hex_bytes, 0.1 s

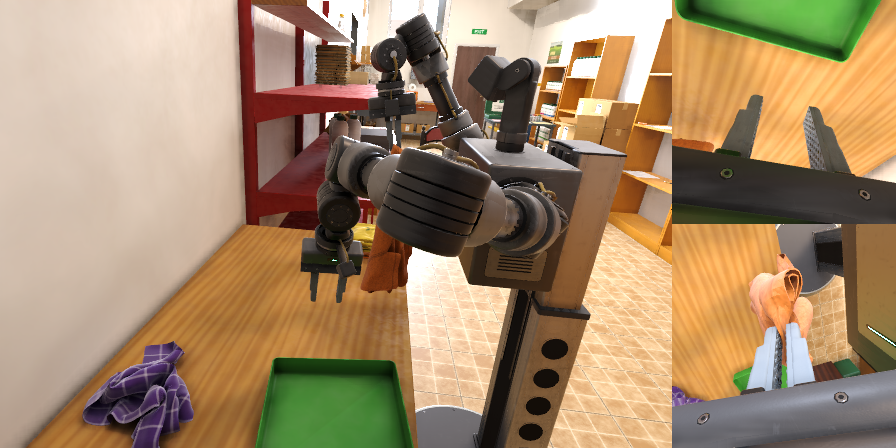R 155 170 1005, 17 99 -2, 98 -17 -12, 7. L -1 417 694, -7 98 20, -100 -6 -6, 40. Base. Camera 1414, 2 36 93, 100 -4 0

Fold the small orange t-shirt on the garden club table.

80B75F882800800800EF0800800800800800800A3C800800800
